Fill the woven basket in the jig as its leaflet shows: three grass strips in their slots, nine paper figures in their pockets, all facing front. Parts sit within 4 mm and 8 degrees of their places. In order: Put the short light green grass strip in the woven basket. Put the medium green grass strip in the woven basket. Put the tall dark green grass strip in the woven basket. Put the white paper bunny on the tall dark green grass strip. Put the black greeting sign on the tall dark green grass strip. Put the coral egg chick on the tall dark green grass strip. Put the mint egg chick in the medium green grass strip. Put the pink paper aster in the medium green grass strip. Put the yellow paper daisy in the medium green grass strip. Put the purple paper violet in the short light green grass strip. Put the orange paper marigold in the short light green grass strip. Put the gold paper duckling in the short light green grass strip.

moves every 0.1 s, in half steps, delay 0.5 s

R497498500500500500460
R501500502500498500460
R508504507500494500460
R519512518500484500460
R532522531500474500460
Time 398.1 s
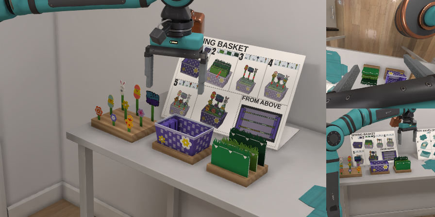C522 R509610542500600500404500529110

R543530542500466500472
R551538549502462499500
R556540552502458499500
R556540552502458499500
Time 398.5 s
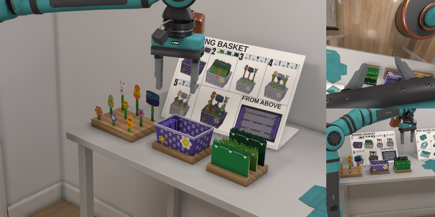C522 R511611543500600499403500525048

R558540554500456500500
R558540554500456500500
R558540554500456500500
R558540554502458499500
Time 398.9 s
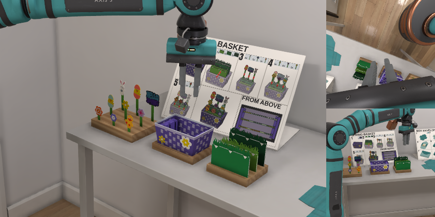C522 R521618552500600500400500501020

R558542554503458500500
R558544554503458500500
R559548553500458500500
R558554551500458500500
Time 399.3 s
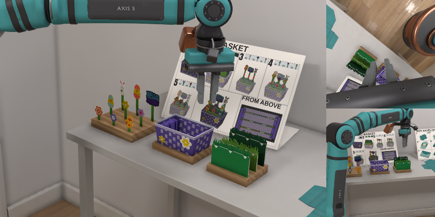C522 R532626563500600499404500472020

R552560550500458500500
R549570546502462499500
R540580538502470499500
R527588525502480499500
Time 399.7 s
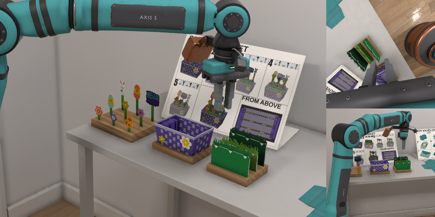C522 R544635573500600500416500446020

R513592513500488500500
R502590506
R498576501
R499554498
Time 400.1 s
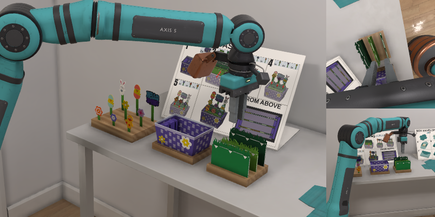C522 R554649582500600500432500427020

R498528497
R497510500
R497500500
hold
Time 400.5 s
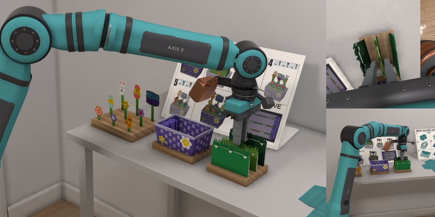C522 R556666584499600500436499423020

hold
hold
hold
R496496498
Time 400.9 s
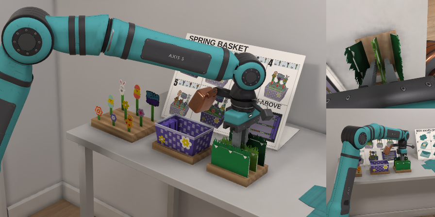C522 R556670584500600500436499423020

R495494497
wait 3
R500496500502500499500
R501496502502500499480
hold
R500496500
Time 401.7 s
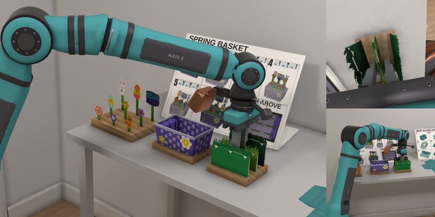C522 R556670584499600500436499423020

hold
R499494498
R499486498
R499470498
R497444500
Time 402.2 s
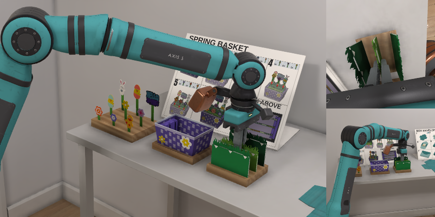C522 R556670584500600500436500423004

R496420501
R488400507
R473394514
R443418532
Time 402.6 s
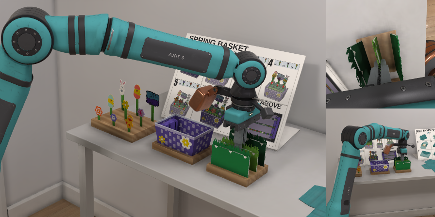C522 R556668584500600500436500423003

R416450548
R399480559
R394490563
R394496563
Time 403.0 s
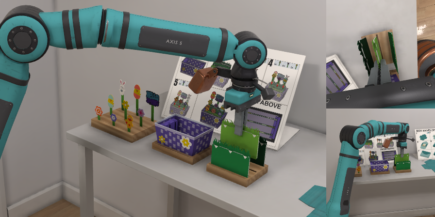C522 R554651585500600500436500423003

R394498563
R402504557
R417510547
R445518530
